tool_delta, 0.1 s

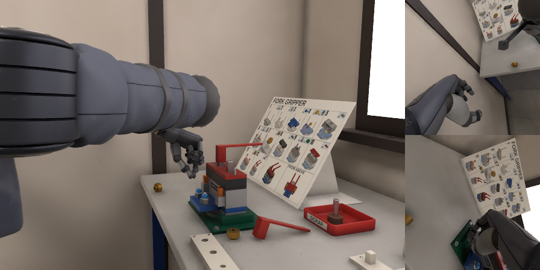R -28 234 875, 24 90 -36, 83 0 55, 0, tips 13 41 121, 18 51 122, 6 44 68, -10 40 60, -21 39 54. L -352 136 998, 0 100 0, -68 0 -74, 24, tips 15 -20 124, 15 -74 126, 6 -43 74, -10 -40 66, -22 -39 59. Base. Camera 308, 0 15 99, 100 0 0

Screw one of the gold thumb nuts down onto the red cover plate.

R463510471504500509500t502498503i498504503m500500507r499501506l500500506 L500500500t500500500i500500500m500500500r500500500l500500500 B500500500
